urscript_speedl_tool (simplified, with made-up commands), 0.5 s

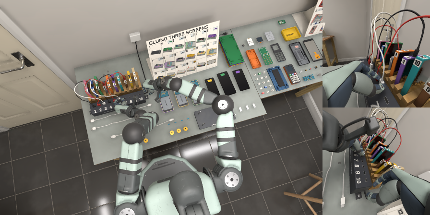R -51 1138 401, -9 99 -15, -85 0 52, 11, tips 13 23 105, 13 56 105, 6 36 63, -8 34 55. L -214 1164 362, -23 58 78, 96 0 28, 5, tips 13 -26 105, 13 -51 106, 5 -37 54, -8 -36 48. Base. Camera 1253, 2 96 26, 100 -2 0

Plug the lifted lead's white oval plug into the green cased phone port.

right: speedl(in_tool([0.000, 0.000, 0.000, 0.00, 0.00, 0.00]), a=5)
right: rq_move(220)
right: set_thumb([0.000, 0.000, 0.000])
right: set_index([0.000, 0.000, 0.000])
right: set_middle([0.000, 0.000, 0.000])
right: set_ring([0.000, 0.000, 0.000])
left: speedl(in_tool([-0.006, 0.000, 0.003, 0.00, 0.00, 0.00]), a=5)
left: rq_move(255)
left: set_thumb([-0.002, -0.003, -0.001])
left: set_index([0.000, 0.000, 0.000])
left: set_middle([0.000, 0.000, 0.000])
left: set_ring([0.000, 0.001, 0.002])
set_base([0.000, 0.000, 0.000])
